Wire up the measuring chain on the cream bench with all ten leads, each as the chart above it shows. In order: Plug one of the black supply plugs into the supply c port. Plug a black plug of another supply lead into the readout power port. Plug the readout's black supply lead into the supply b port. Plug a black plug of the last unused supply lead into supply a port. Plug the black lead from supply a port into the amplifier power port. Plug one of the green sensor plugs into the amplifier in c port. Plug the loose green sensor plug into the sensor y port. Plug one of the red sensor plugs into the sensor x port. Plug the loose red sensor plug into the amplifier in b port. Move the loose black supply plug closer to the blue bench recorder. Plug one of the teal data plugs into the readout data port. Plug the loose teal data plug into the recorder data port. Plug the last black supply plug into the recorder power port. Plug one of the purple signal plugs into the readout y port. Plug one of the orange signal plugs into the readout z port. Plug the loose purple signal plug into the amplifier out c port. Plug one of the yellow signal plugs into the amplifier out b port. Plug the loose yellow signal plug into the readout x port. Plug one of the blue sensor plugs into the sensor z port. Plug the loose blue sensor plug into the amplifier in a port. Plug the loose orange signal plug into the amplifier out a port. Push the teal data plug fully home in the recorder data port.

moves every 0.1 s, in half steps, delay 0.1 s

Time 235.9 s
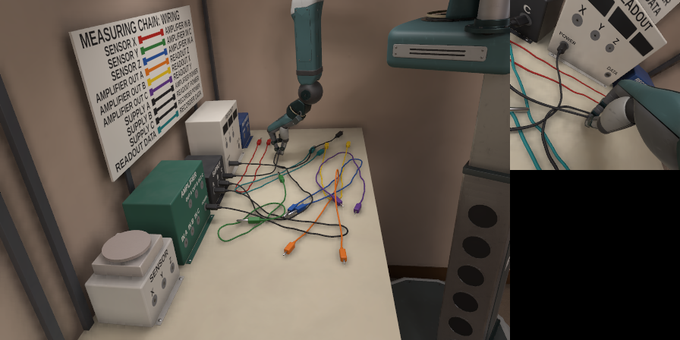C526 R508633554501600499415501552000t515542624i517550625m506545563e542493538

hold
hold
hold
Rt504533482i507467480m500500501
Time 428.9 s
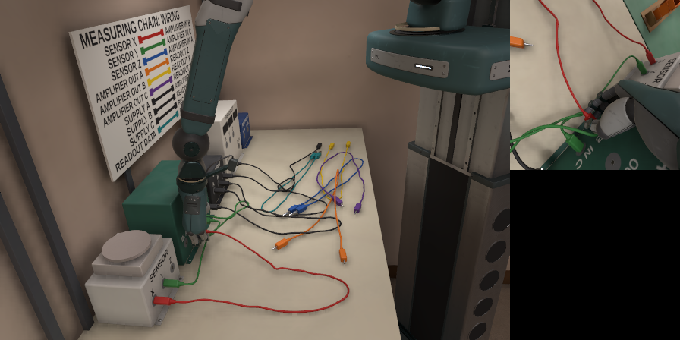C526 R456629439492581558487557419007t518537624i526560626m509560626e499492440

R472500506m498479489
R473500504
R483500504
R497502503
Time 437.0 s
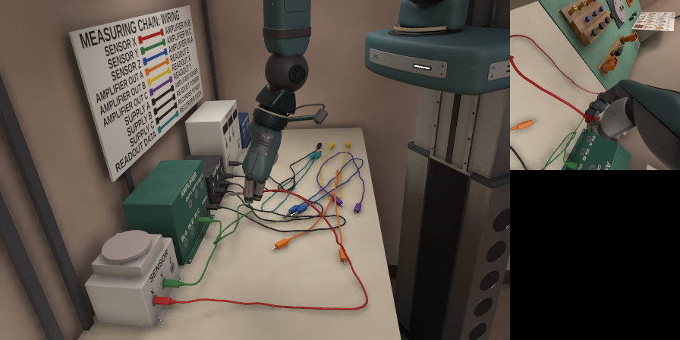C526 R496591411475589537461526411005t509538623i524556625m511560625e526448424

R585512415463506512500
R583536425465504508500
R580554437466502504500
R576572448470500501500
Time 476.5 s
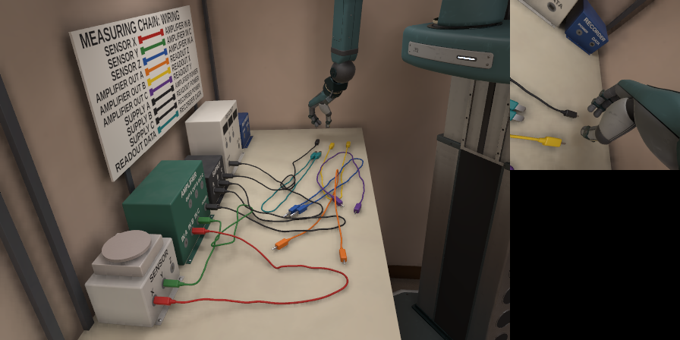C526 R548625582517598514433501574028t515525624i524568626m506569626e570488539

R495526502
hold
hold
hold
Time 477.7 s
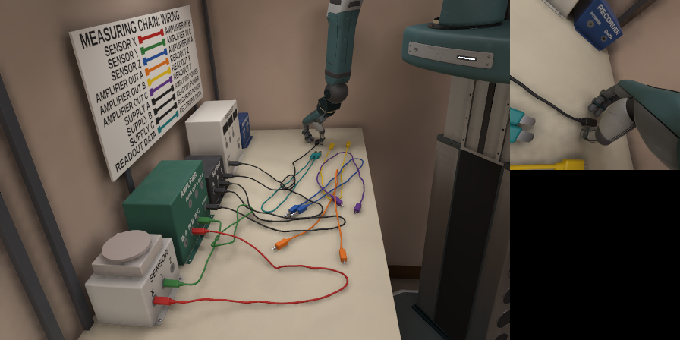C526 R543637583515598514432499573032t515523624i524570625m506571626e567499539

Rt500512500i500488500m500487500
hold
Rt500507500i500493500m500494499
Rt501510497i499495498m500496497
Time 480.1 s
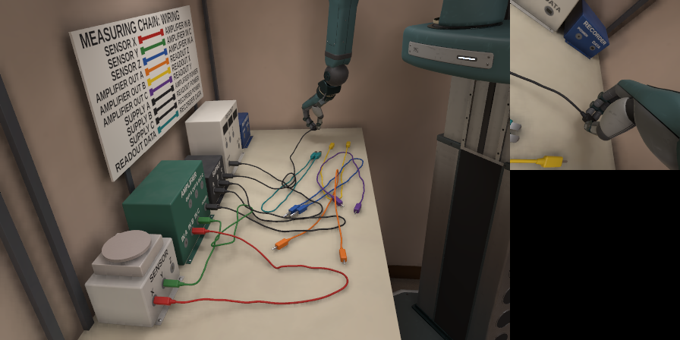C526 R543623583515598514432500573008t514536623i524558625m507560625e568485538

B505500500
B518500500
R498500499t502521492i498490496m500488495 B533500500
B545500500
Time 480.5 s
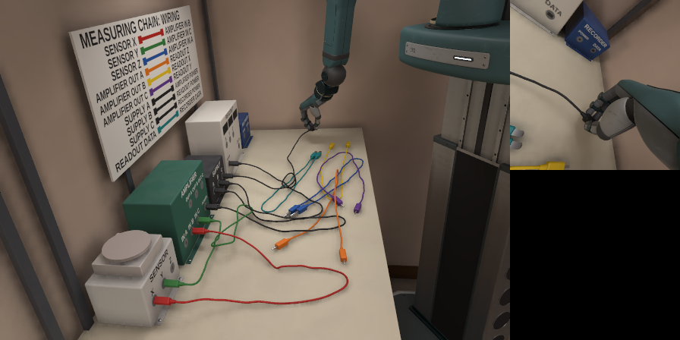C526 R537623581515598514432500573008t514535624i523558625m506559625e561485535

B550500499
B547500499
Rt502520493i499491497m499490496 B537500499
Rt502519493 B522500500
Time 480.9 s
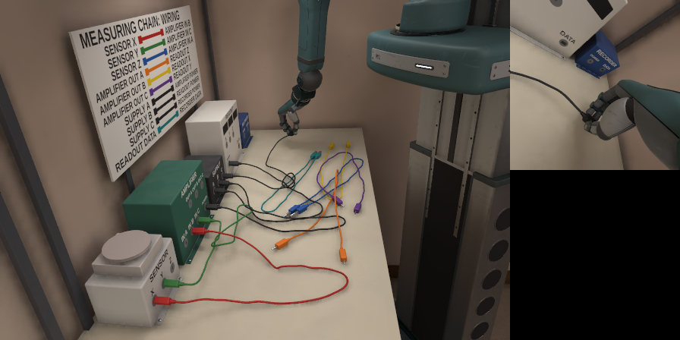C526 R518623573515598514432500574008t514535624i523558625m506559625e543485528

Ri499492497
Rt502518494
hold
Rt502517494
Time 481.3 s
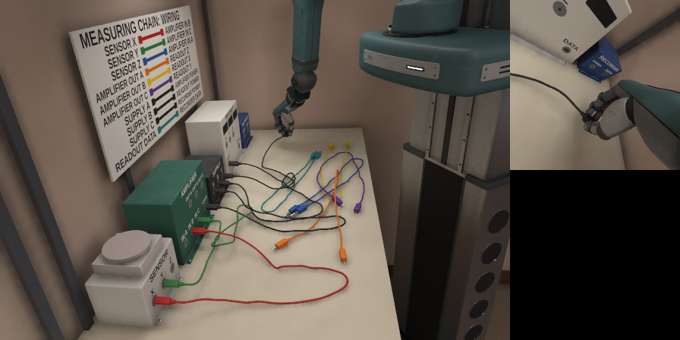C526 R517623573515598514432500574009t514535624i524558625m506559625e541485527

Ri499493497m500491496
hold
hold
R495498502501490492500
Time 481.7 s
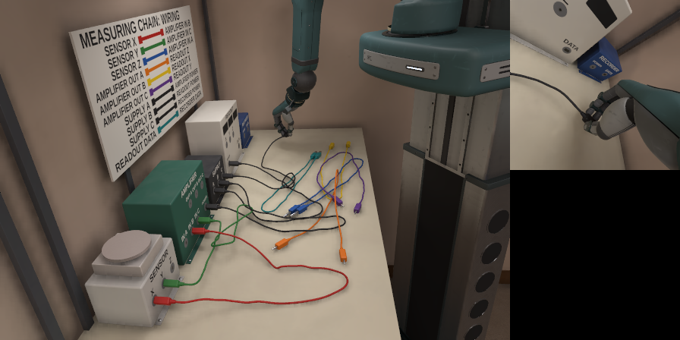C526 R516623573515598514432500574009t514535624i524558625m506559625e541485527

R489496506502476484500
R484494509503466475500t502518493i498492497
R482492508503458471500
R479492509504452467500
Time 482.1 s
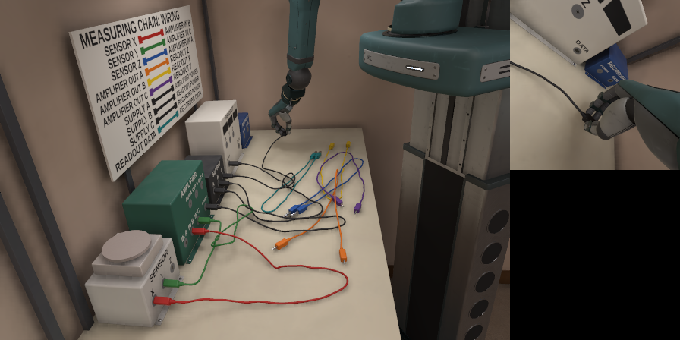C526 R514622575527594521417512555009t514535624i523558625m506559625e539484526

R479492511504450467500t503519493i499491497m500490495
R480492512503450469500t503521492i498490497m499489495
R480492512505448470500t503525490i498488496m499487494
R481492510504448472500t503527488i498487495m499486493
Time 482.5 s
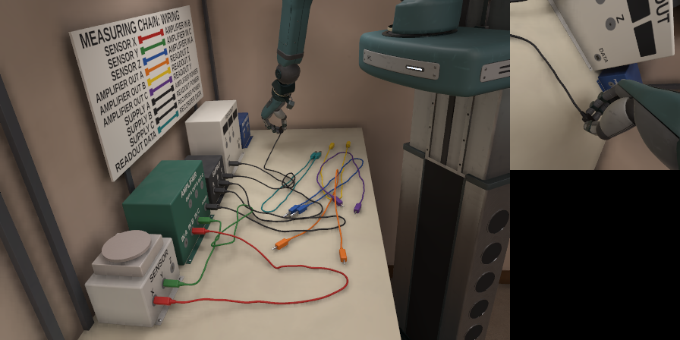C526 R510620578537585538407532521008t514535624i523558625m506559625e536484524

R481492510503448471500
R483494511503446471500
R483496511502446473500t503525489i497488495m498487493
R483500511501446475500t503524490i497489495m498487494
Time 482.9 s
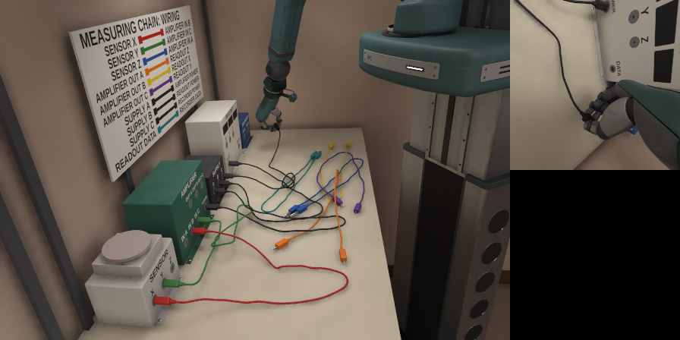C526 R506618581536576555415551485008t514536624i524558625m507559625e534485523

R484502513501446475500t503523491m499488495
R484502513500446477500t503522491i498489496
R484502513500446477500t503523491m500488494
R486502514500444478500
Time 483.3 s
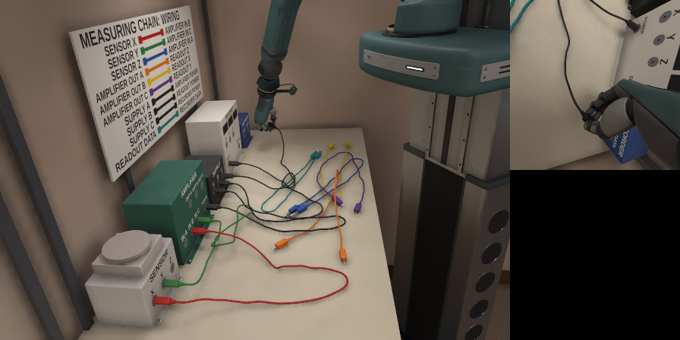C526 R502618584524570568439565454008t515536624i523559625m507559626e532489523

R486502514500444478500
R486504514499444480500
R485506516498446482500t502521492m498489495
R481512516497456486500
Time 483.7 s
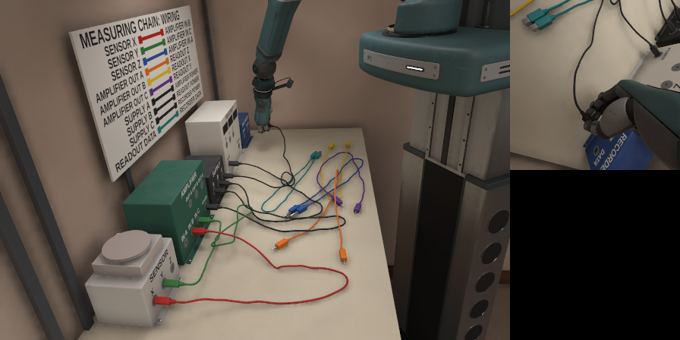C526 R498619588504568573474571435008t515536624i523559625m507559625e531494523

R476520512497466490500
R470530510500476494500t501515495i499493498m500492497
R467536509501486498500
R470534506500494500500t501516494i499492497m500491496
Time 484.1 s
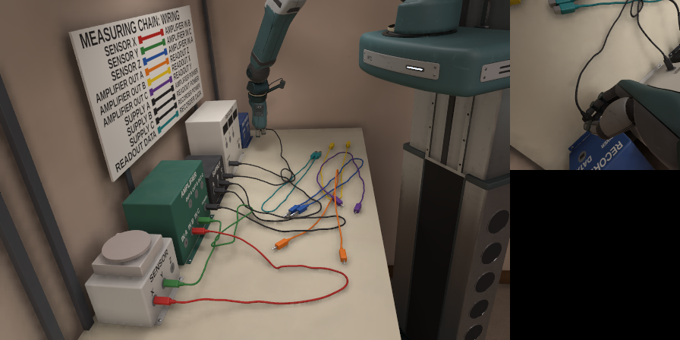C526 R491625590493569572490571431009t515535624i523559625m506559626e530505523

R477526504500496500500t501515495m500492496
R489514502
hold
Rt501516494
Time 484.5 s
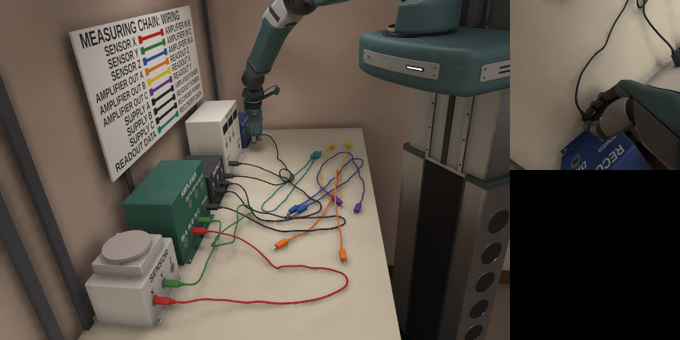C526 R488629591492569572492571430009t515535624i524559625m507559625e529511522

R500500500
hold
hold
Rt502518494m499491496
hold
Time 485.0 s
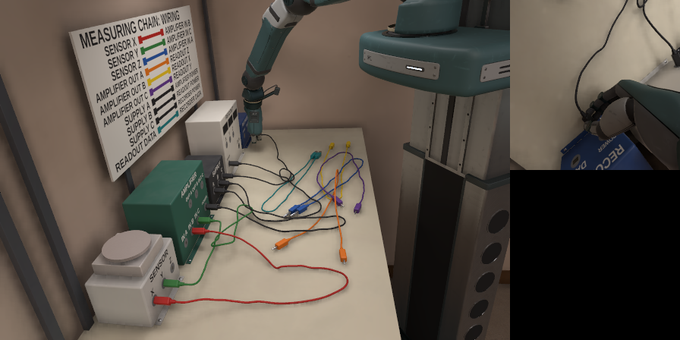C526 R488629591492569572492571430009t515535624i524559625m507559625e529511522

Rt502519493i498491497
R498500499
R492498499501502503500t501518493
R487498499503504503500i499491497
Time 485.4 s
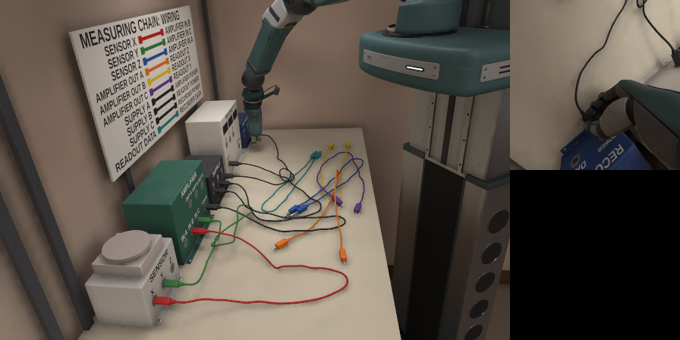C526 R487629591492569572491572431009t515535624i523559625m507559625e529511522

R485498501503504503500
R487498501t502523491i498489496m499488495
R487500499t502524490i498488495m499487494
R489500500
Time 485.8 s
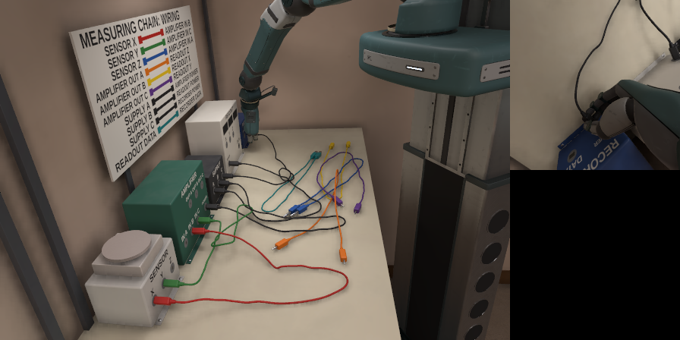C526 R484629591492568573488572432008t515536624i523559625m507559625e528512521

R489500502
R488498504
R487498506502500501500t503526488i497488495m498486493
R485498505t503529486i497486494m498484492
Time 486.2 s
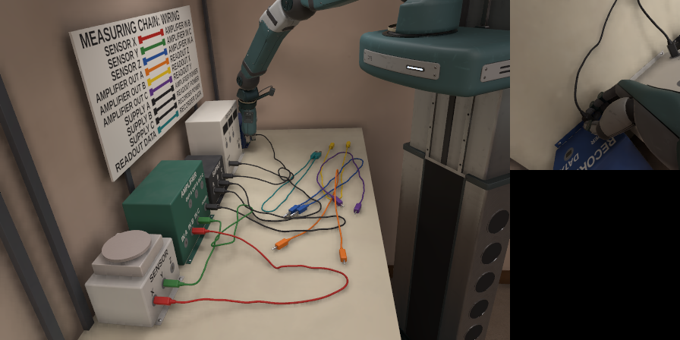C526 R483629591492568573488572432008t515536624i524559625m507559626e527514520

R483496506t504532484i497483493m498483491
R481496510t503533483i497481492m499482490
R479496511502500501500
R478494513t503533482i495482492
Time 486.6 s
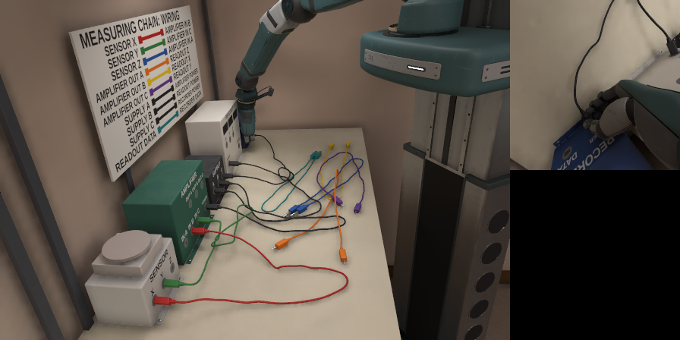C526 R482629592492567573487572432007t518537624i526559625m511559625e527516520

R480494512
R493504502499500497500 B500500500
R504504518493498489500t498537481i498484493m496488494 B500500503
R515490568t501524487m498496499 B501500501
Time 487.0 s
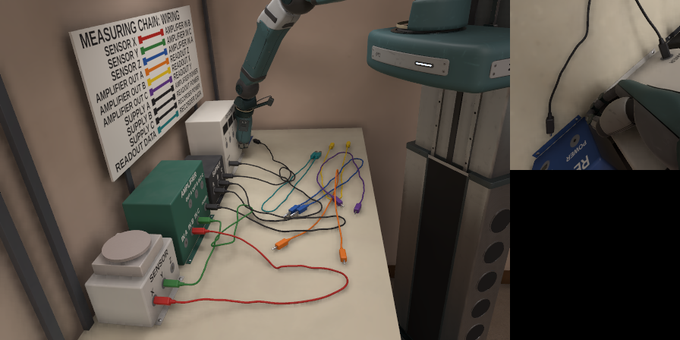C526 R477631580487563576480574435000t519548619i522556624m505543617e522511516

R513484580i498484494
R508476580t502520489i497482493m500502503 B500500498
R497500507498502499500t502519489i497481492 B499500500
R494500504i497480492
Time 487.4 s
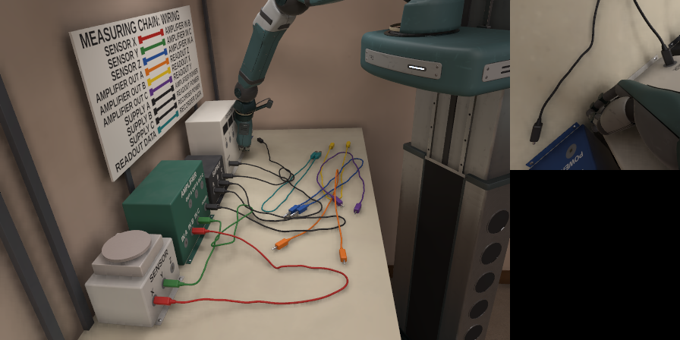C526 R477633578487563576483574435000t517552618i523557625m505536614e522509516

R496504509t502519488m500504504
R503498514t503517489i499482493m500506505
R511496511500502500500t502504496i505489496m500514508
R523492507500504500500t499484503i504502500m500523509
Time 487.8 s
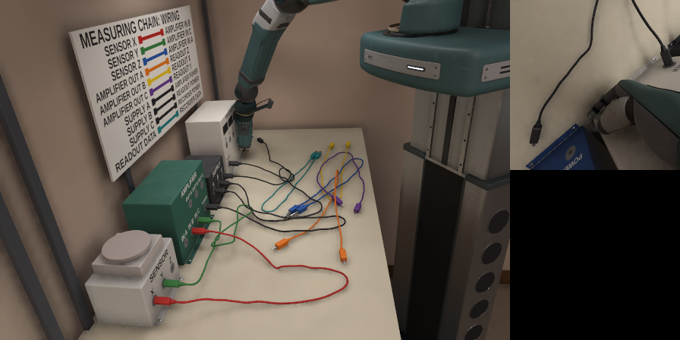C526 R478633579488564576483574435000t517552618i523557626m505539616e522508517

R540484496498506499500t498472505i502513502m500527509
R550472481500506500500t497477505i501510502m500518506
R553454462t499484502i501510500m501512502
R553438445t500493501i500504499
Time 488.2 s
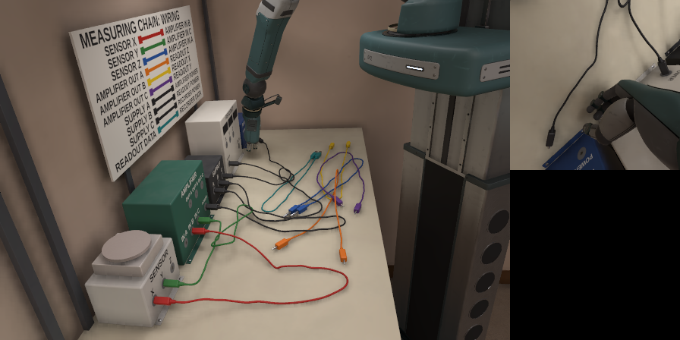C526 R488627574491563577480574436024t514527623i525567627m505565625e524496518

R552420432t500497501i500502499
R547408422498496499500
R533404418498494499500
R519404422498492499500t500501500
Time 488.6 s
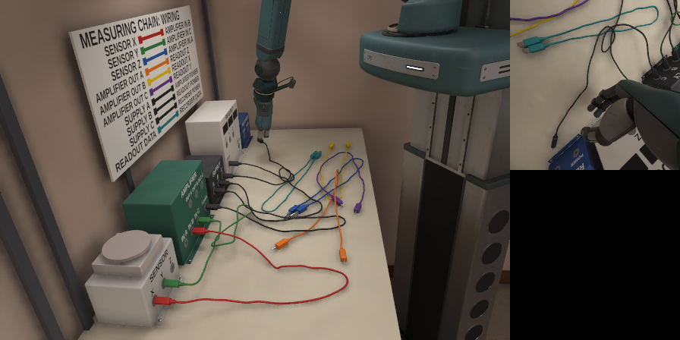C526 R498608558489564576482574436030t514524624i525569626m506568625e527470512

R504404427498488499500
R496410432498488499500i499499499
R493426444498490499500
R493448461500492500500t501501501
